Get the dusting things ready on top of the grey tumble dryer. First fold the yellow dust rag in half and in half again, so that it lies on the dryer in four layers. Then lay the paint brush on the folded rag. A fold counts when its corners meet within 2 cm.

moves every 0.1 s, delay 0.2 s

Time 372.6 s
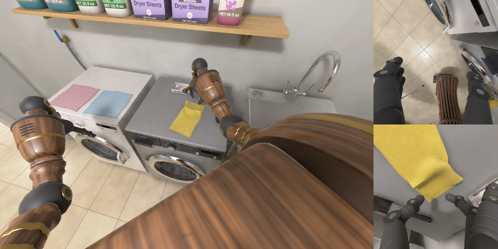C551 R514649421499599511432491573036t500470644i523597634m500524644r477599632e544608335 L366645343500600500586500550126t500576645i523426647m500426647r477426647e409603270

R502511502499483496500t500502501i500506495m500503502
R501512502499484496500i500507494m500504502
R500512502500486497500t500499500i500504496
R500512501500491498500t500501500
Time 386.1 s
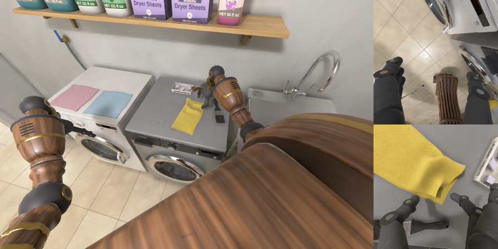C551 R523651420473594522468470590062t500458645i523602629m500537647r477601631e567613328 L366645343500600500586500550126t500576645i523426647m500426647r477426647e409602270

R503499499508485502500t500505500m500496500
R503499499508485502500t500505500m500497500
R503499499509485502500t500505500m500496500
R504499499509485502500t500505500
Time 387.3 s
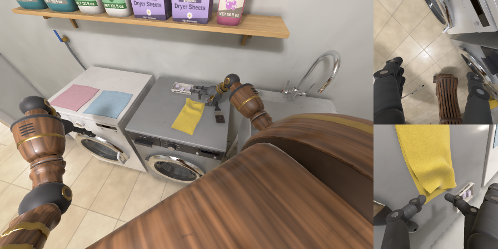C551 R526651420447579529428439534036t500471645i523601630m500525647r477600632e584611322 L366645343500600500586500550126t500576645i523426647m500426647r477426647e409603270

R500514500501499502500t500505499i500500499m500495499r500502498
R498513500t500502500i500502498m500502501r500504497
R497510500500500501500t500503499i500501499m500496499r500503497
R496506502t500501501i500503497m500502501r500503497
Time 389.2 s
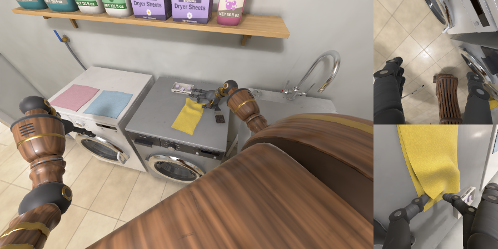C551 R524659423443577529429436530028t500476645i523599632m500522647r477602629e579613323 L366645343500600500586500550126t500576645i523426647m500426647r477426647e409603270

R496500501
R496499501
R497499503
R499499504
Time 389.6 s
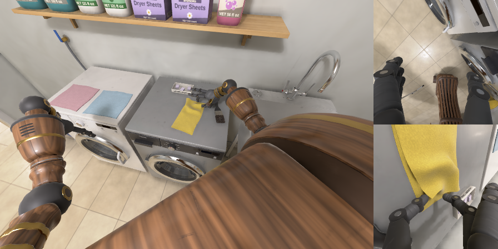C551 R523659424443577529429436530028t500476645i523599632m500522647r477602629e576613324 L366645343500600500586500550126t500576645i523426647m500426647r477426647e409603270

R500499504
R501499504
R501498504
R501498503
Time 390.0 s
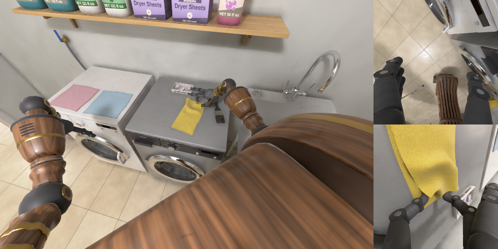C551 R522659426443577529429436530028t500476645i523599632m500522647r477602629e574612326 L366645343500600500586500550126t500576645i523426647m500426647r477426647e409603270

R501499503
R501499503
hold
hold
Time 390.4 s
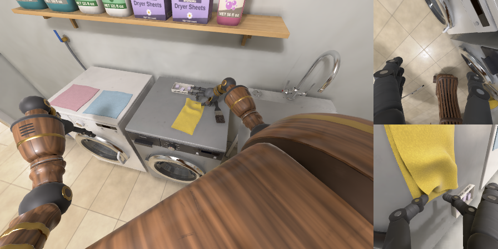C551 R523658428443577529429436530028t500476645i523599632m500522647r477602629e573611327 L366645343500600500586500550126t500576645i523426647m500426647r477426647e409603270

hold
R501500498
R502501496
R503501495
R502500494
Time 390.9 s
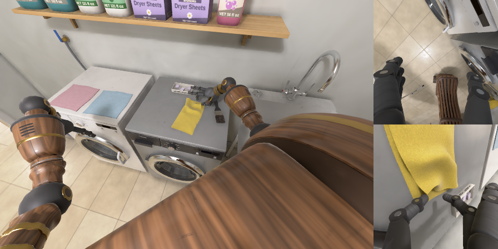C551 R523658428443577529429436530028t500476645i523599632m500522647r477602629e574611327 L366645343500600500586500550126t500576645i523426647m500426647r477426647e409603270

R500500495
R498500496
R497500497
R497500499
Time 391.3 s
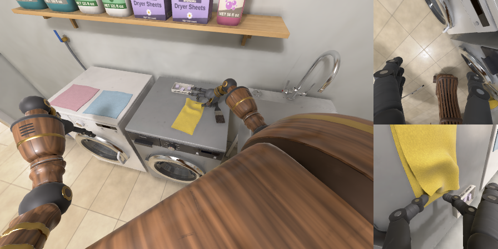C551 R523659426443577529429436530028t500476645i523599632m500522647r477602629e576612325 L366645343500600500586500550126t500576645i523426647m500426647r477426647e409603270

R497500500
R497500499
hold
hold
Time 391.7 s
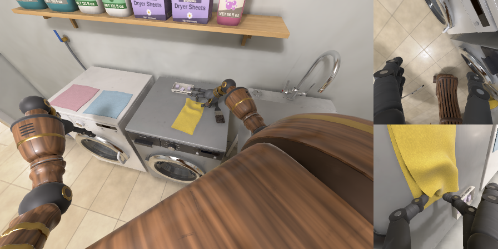C551 R522659425443577529429436530028t500476645i523599632m500522647r477602629e575613325 L366645343500600500586500550126t500576645i523426647m500426647r477426647e409603270

hold
R502499499
R504497499
R506493498
R507489497
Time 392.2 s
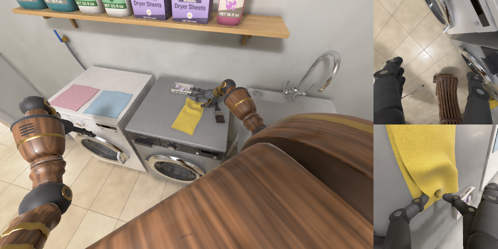C551 R522659425443577529429436530028t500476645i523599632m500522647r477602629e576613324 L366645343500600500586500550126t500576645i523426647m500426647r477426647e409603270

R505484497500502500500
R502482497498504500500
R500486496496508499500
R497492496494511499500
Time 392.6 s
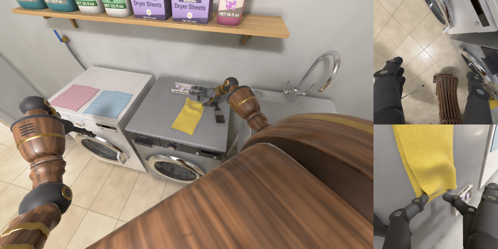C551 R524653424444577530430436532028t500476645i523599632m500522647r477602629e580611324 L366645343500600500586500550126t500576645i523426647m500426647r477426647e409603270

R496497495493514499500
R496499495493515499500
R496500495492515498500
R496499495492516498500
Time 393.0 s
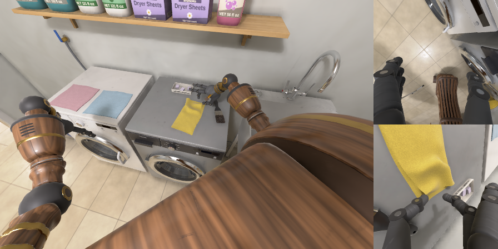C551 R523651422451581533436441550028t500476645i523599632m500522647r477602629e580613322 L366645343500600500586500550126t500576645i523426647m500426647r477426647e409603270

R496499496492516498500
R496500495492516498500
R496500495492516499500
R496500495492515499500
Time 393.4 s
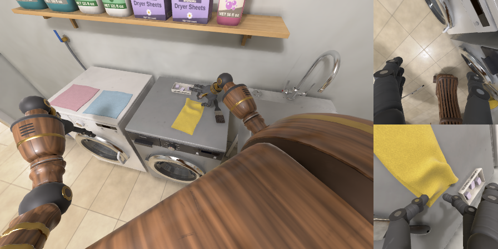C551 R522651420461586533450451571028t500476645i523599632m500522647r477602629e576615322 L366645343500600500586500550126t500576645i523426647m500426647r477426647e409603270

R496500496492515498500
R496500496492516498500m500501500
R496500495492516498500
R495500495492515498500
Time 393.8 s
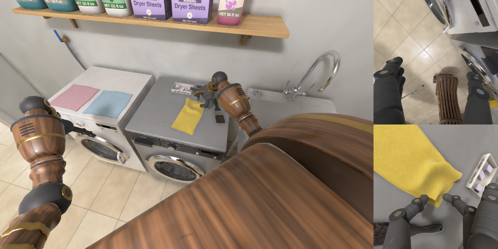C551 R520651418471591530468461587028t500476645i523599632m500522647r477602629e570616324 L366645343500600500586500550126t500576645i523426647m500426647r477426647e409603270

R496500496492515498500
R496500495492516498500
R496500495492516498500
R496500496492515498500
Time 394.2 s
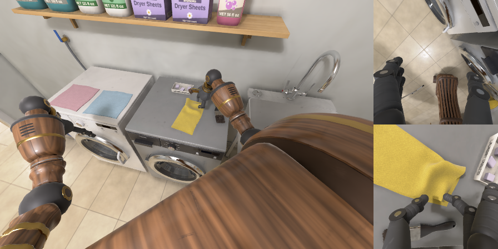C551 R519651416480595524490473596029t500476645i523599632m500523647r477602629e562616325 L366645343500600500586500550126t500576645i523426647m500426647r477426647e409603270

R496500496492515498500
R496500495492516498500
R497500496492516498500
R497501496492515499500
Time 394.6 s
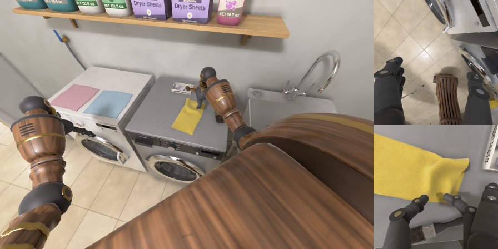C551 R517652414488598516513486598029t500476645i523599632m500523647r477602629e555615328 L366645343500600500586500550126t500576645i523426647m500426647r477426647e409603270

R497501497494513499500
R497504497495510499500
R498507498496506499500
R500510499498503499500
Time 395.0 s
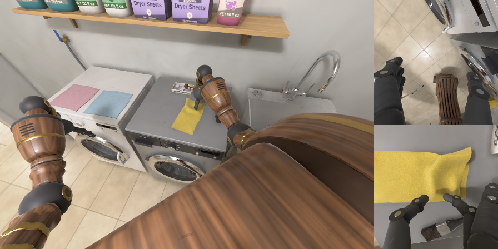C551 R515652412492599508534496594029t500476645i523599632m500523647r477602629e551613330 L366645343500600500586500550126t500576645i523426647m500426647r477426647e409603270

R500511499500501500500
R500512499
R501512500
R501511500
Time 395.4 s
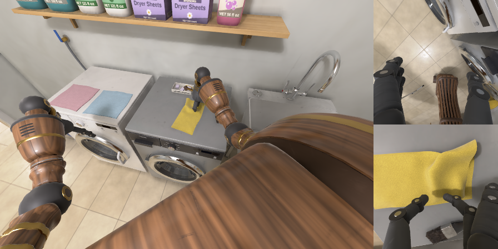C551 R515657412493600505538498592029t500476645i523599632m500523647r477602629e550614330 L366645343500600500586500550126t500576645i523426647m500426647r477426647e409603270

R500508500
R500505499
R500502499
hold
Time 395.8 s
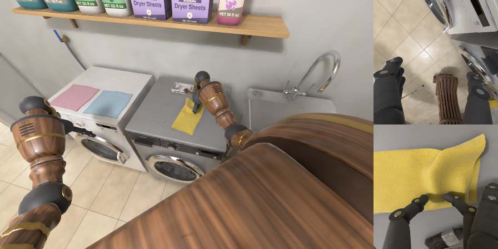C551 R515662412493600505538498592029t500476645i523599632m500523647r477602629e550615329 L366645343500600500586500550126t500576645i523426647m500426647r477426647e409603270

hold
hold
hold
R500494500
R500488500
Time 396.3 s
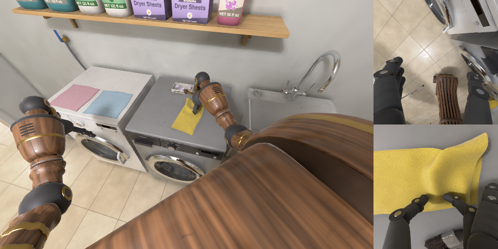C551 R515662412493600505538498592029t500476645i523599632m500523647r477602629e550615329 L366645343500600500586500550126t500576645i523426647m500426647r477426647e409603270

R501483500501498500500
R502482501502495500500t500499500
R503486502504491501500
R504491503506488501500
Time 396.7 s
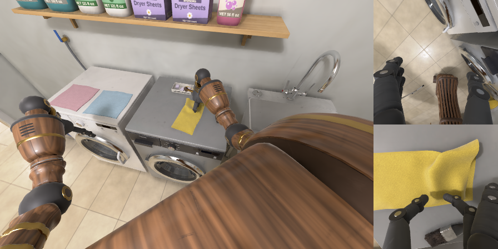C551 R516656412493600507535496594029t500476645i523599632m500523647r477602629e551614330 L366645343500600500586500550126t500576645i523426647m500426647r477426647e409603270

R505496503507485501500
R505498504507483501500
R506498504507483502500
R506498504507484502500
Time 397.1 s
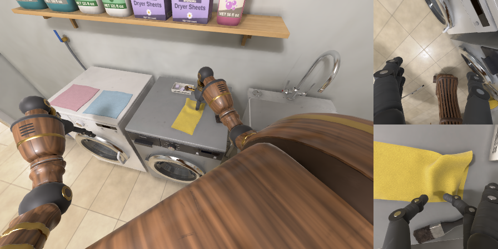C551 R517653414489598515513487598030t500475645i523599632m500523647r477602629e556615328 L366645343500600500586500550126t500576645i523426647m500426647r477426647e409603270

R506499504508484501500
R505498504508483501500
R505498504507483502500
R506498504507483502500
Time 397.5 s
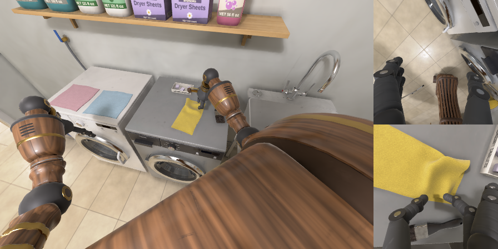C551 R520653416482596522488475596030t500475645i523599632m500523647r477602629e563616326 L366645343500600500586500550126t500576645i523426647m500426647r477426647e409603270

R506499504508483502500
R506498505508484502500
R506499504507484501500
R505499504507483501500m500501500
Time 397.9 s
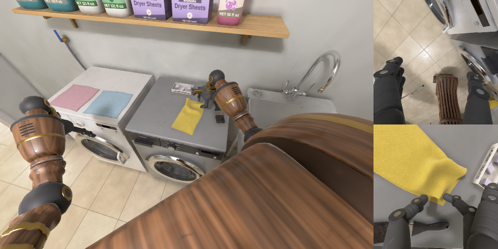C551 R522652418473592528465464586030t500475645i523599632m500523647r477602629e570615324 L366645343500600500586500550126t500576645i523426647m500426647r477426647e409603270

R506498505508483502500
R506498504508484502500
R506498504507484502500
R505498505507483502500
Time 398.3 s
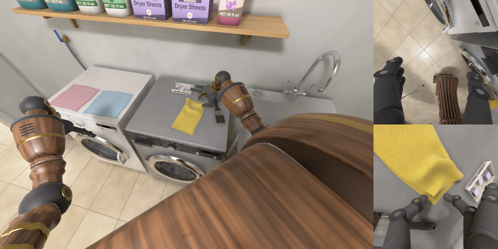C551 R525651420464588530445454570031t500475645i523599632m500524647r477602629e576614323 L366645343500600500586500550126t500576645i523426647m500426647r477426647e409603270

R506499505508483501500
R505499505508484501500
R505500504507485502500
R505501504506486502500
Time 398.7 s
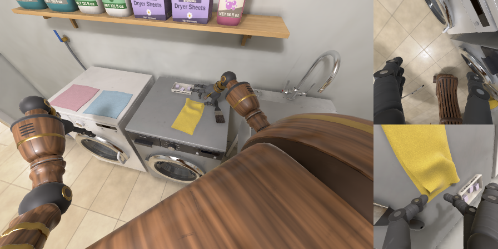C551 R527651422454584529431446548031t500475645i523599632m500524647r477602629e580611324 L366645343500600500586500550126t500576645i523426647m500426647r477426647e409603270

R504506503505490502500
R502510502504494502500
R500513501
R498514500501500501500
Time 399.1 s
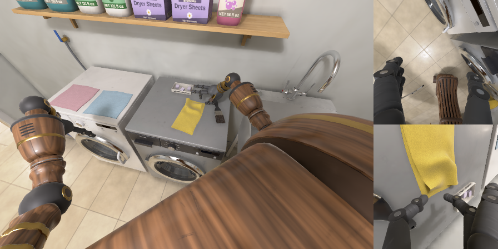C551 R528653424447580528426440531031t500475645i523599632m500524647r477602629e581610325 L366645343500600500586500550126t500576645i523426647m500426647r477426647e409603270

R496511501
R495507501500500501500
R496503502
R497501501
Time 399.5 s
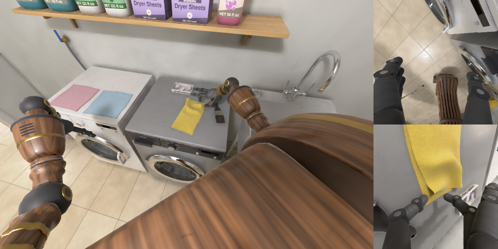C551 R526658424446579528427439531031t500475645i523599632m500524647r477602629e578612324 L366645343500600500586500550126t500576645i523426647m500426647r477426647e409603270

hold
hold
hold
R499500500
R497500501
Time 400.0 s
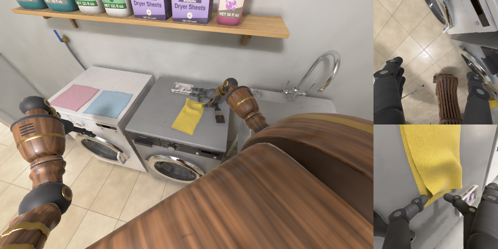C551 R526659425446579528427439531031t500475645i523599632m500524647r477602629e577612325 L366645343500600500586500550126t500576645i523426647m500426647r477426647e409603270

R496500501
R495500501
R495500501
R496499501
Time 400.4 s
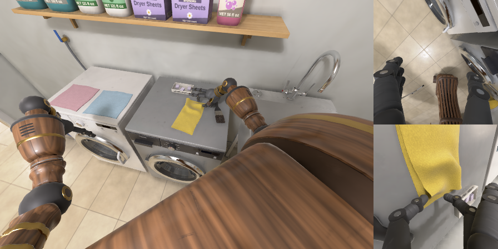C551 R524659425446579528427439531031t500475645i523599632m500524647r477602629e576612325 L366645343500600500586500550126t500576645i523426647m500426647r477426647e409603270

R497499501
R497499501
hold
R499500500
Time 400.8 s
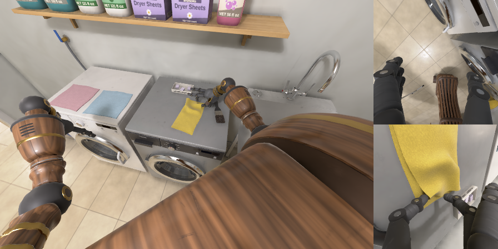C551 R522659426446579528427439531031t500475645i523599632m500524647r477602629e574612326 L366645343500600500586500550126t500576645i523426647m500426647r477426647e409603270

R500500500
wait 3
Rm500499500
hold
R501500499t500503499i500503497m500496499
R502501499t500507498i500502498m500491497r500497503
R502501499t500501500i500504497m500499500r500501500
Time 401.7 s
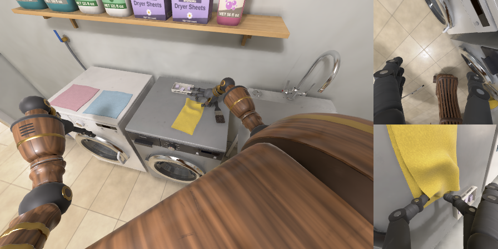C551 R522659426446579528427439531030t500475645i523599632m500523647r477602629e574612326 L366645343500600500586500550126t500576645i523426647m500426647r477426647e409603270

R502501499t500504499i500503497m500496499r500499501
R502500499t500502501i500504496m500500502r500501499
R502500499t500504501m500497501
R502501499t500504501m500497501
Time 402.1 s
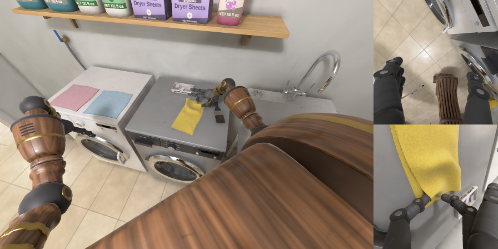C551 R523660426446579528427439531022t500479644i523601631m500518646r477601630e575612325 L366645343500600500586500550126t500576645i523426647m500426647r477426647e409603270

R502501499t500505500m500496500
R502501499t500504498i500499501m500494498r500501499
R502501499t500504500i500501500m500497500r500502498
R502501499t500505500m500496500
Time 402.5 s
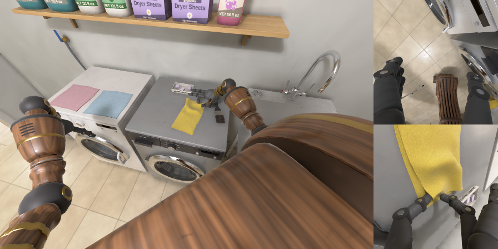C551 R524660425446579528427439531014t500483645i523602629m500515647r477601631e575612325 L366645343500600500586500550126t500576645i523426647m500426647r477426647e409603270

R502500499m500497501r500502498
R502500499t500504500m500496500
R501500499t500505500m500495500
Rt500505500i500501499m500495500
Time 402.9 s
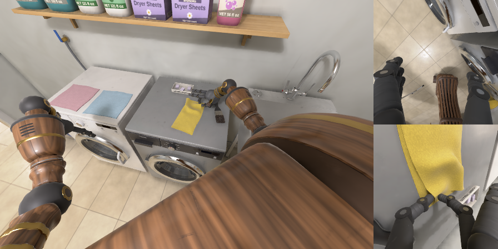C551 R525661425446579528427439531005t500488645i523602630m500511647r477600631e576612325 L366645343500600500586500550126t500576645i523426647m500426647r477426647e409603270

Rt500505500m500495500
Rt500505500m500494500
R501500499t500506499m500493499
Rt500504499m500495498
Rt500509496i500500499m500487494r500501499
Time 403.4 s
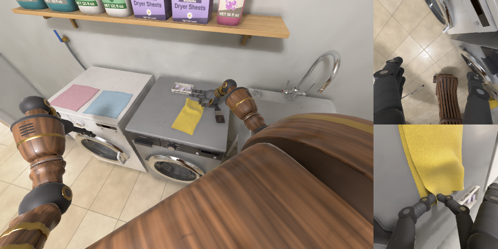C551 R525661425446579528427439531000t500491646i523601631m500508648r477600631e576613325 L366645343500600500586500550126t500576645i523426647m500426647r477426647e409603270

Rt500513494i500497503m500481491r500498502
Rt500515493i500494505m500478489r500494504
Ri500493505r500493505
Ri500493505r500494505
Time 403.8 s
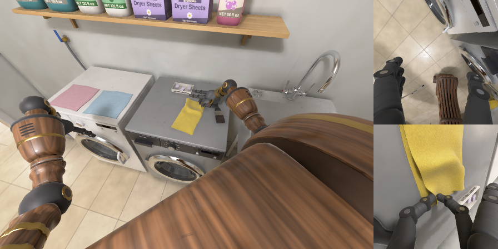C551 R525661425446579528427439531000t500491646i523598633m500508648r477599633e576613325 L366645343500600500586500550126t500576645i523426647m500426647r477426647e409603270

Ri500494504r500493504
Ri500493504r500493504
Ri500493504r500493504
Ri500494504r500493504
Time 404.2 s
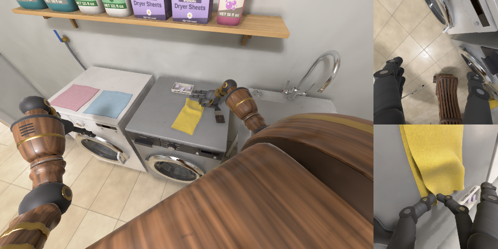C551 R525661425446579528427439531000t500491646i523590639m500508648r477589639e576613325 L366645343500600500586500550126t500576645i523426647m500426647r477426647e409603270

Ri500494503r500493504
R501498500501500501500r500494503
R503497501501500502500i500498501r500496502
R506497502501500504500i500497501r500497501
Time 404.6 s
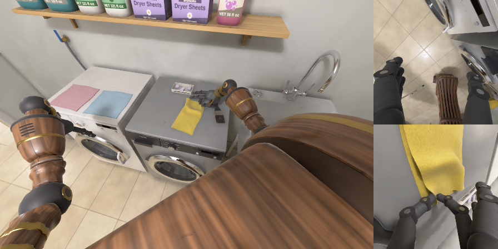C551 R525661425445579529427439531000t500491646i523582643m500508648r477582644e577612324 L366645343500600500586500550126t500576645i523426647m500426647r477426647e409603270

R507497502502500505500
R509498502502500505500
R510500503502500505500i500498501
R508501502502500504500
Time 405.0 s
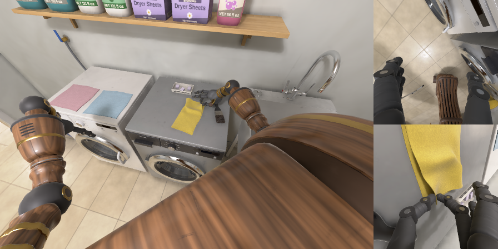C551 R527660426441575530431434529000t500492646i523579645m500508648r477578645e580611324 L366645343500600500586500550126t500576645i523426647m500426647r477426647e409603270

R504501501501500503500
R502500501
R501499500
hold
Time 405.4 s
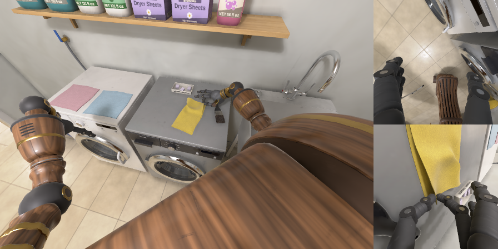C551 R530660427437571532435429528000t500492646i523577645m500508648r477578645e581611324 L366645343500600500586500550126t500576645i523426647m500426647r477426647e409603270

Rt500513494
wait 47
R500499500500500499500i500501499m500479490
Rt500509495i500507496m500485492r500507497
R499498500500500499500t500503498i500516491m500493496r500517491
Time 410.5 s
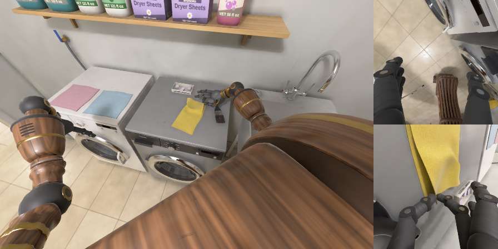C551 R530660427437571532435429528000t500492646i523577645m500508648r477578645e581611324 L366645343500600500586500550126t500576645i523426647m500426647r477426647e409603270

R500497499499500498500t500492499i500517490m500505498r500518489
R500497499498500497500t500497499i500514491m500500498r500517487
R501498500498500495500t500489500i500511492m500508499r500511491
R502497499497500493500t500495500i500508494m500504500
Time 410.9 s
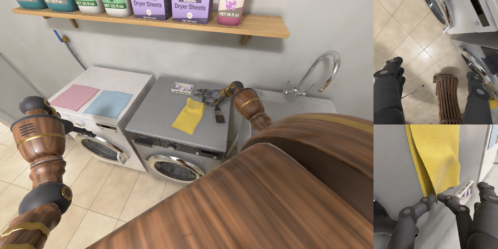C551 R530659427439573531433432528002t500490645i523592637m500510647r477593637e581610324 L366645343500600500586500550126t500576645i523426647m500426647r477426647e409603270

R502495499497500491500t500491500i500506495m500509500
R502493499497500491500t500496500m500504500
R501490498496500491500t500492500m500508500
R500485499496500491500t500496500m500504500
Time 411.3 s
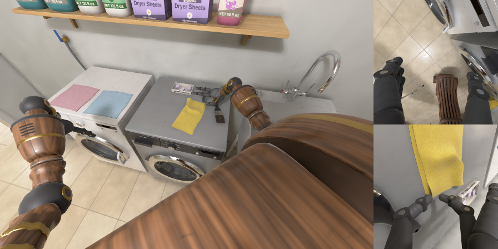C551 R531658426448581528425441531016t500482645i523602630m500516646r477602629e579610326 L366645343500600500586500550126t500576645i523426647m500426647r477426647e409603270

R498483499496502491500t500493500m500507500
R496485498495504493500t500496500m500504500
R494488498495508495500t500494500m500505500
R492491498495512496500t500496500
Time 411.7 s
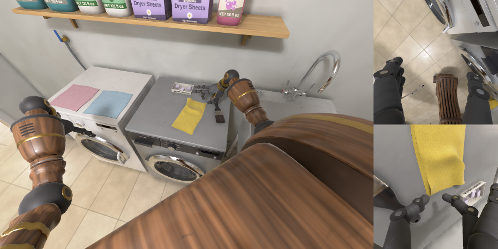C551 R531652426459588523419453536029t500476645i523603629m500523647r477603629e575608329 L366645343500600500586500550126t500576645i523426647m500426647r477426647e409603270

R491494497495515497500t500496500m500504500
R490495497495517498500t500496500m500504500
R489495496494517499500t500496500m500504500
R490496496494517499500t500496500m500504500
